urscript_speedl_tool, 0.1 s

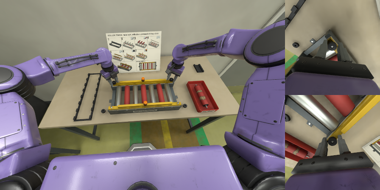R 208 513 464, 0 100 0, -83 0 57, 35. L -201 513 436, 0 100 0, 70 0 71, 35. Base. Head -4 57. Camera 612, 0 84 54, 100 0 0

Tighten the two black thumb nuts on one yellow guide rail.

speedl(in_tool([0.000, 0.000, 0.000, -0.01, 0.00, -1.96]), a=5) # right
rq_move(160) # right
speedl(in_tool([0.000, 0.000, 0.000, 0.04, -0.01, -1.91]), a=5) # left
rq_move(161) # left
set_base([0.000, 0.000, 0.00])
set_head([0.00, 0.00])
